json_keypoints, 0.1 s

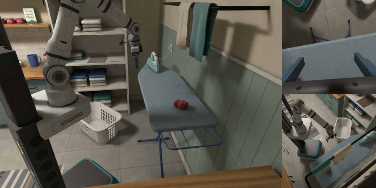R 541 -142 1102, 9 -3 -100, 76 65 5, 110. Camera -325 -847 1481, 69 53 -48, 61 -79 0
{"arm": {"points": [530.0, -139.1, 1221.7, 491.1, -184.4, 1099.0, 589.9, -100.1, 1105.4]}}

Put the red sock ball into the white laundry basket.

{"arm": {"points": [526.5, -186.7, 1202.2, 483.7, -226.2, 1078.8, 593.7, -157.4, 1087.1]}}
